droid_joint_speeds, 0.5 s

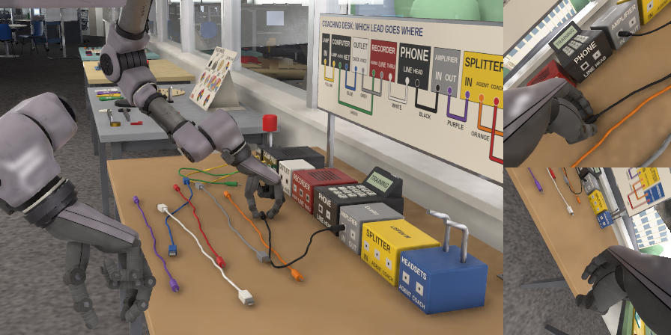R joints 6 11 100 37 -78 -78, 498 -274 928, 32 -18 -93, 29 95 -8, 29, tips 15 25 124, 22 69 125, 5 69 126, -11 40 67, -27 38 59. L joints -41 9 103 -31 -45 75, 194 383 815, -2 -2 -100, -66 -75 3, 18, tips 15 -31 124, 22 -64 125, 5 -64 125, -11 -40 66, -27 -37 60. Torso joints 603. Base. Camera 1070 -681 1291, -63 73 -26, 76 65 0

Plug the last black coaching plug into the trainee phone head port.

[0.00, 0.00, 0.00, 0.00, 0.00, 0.00, 0.70, 0.000, 0.000, 0.000, 0.000, 0.000, 0.000, 0.000, 0.000, 0.000, 0.000, 0.000, 0.000, 0.000, 0.000, 0.000, 0.00, -0.01, -0.01, -0.01, 0.00, 0.00, 0.89, 0.000, -0.007, -0.001, 0.000, 0.011, 0.000, 0.000, 0.010, -0.001, 0.000, 0.000, 0.000, 0.000, 0.000, 0.000, 0.000, 0.000, 0.000, 0.000]
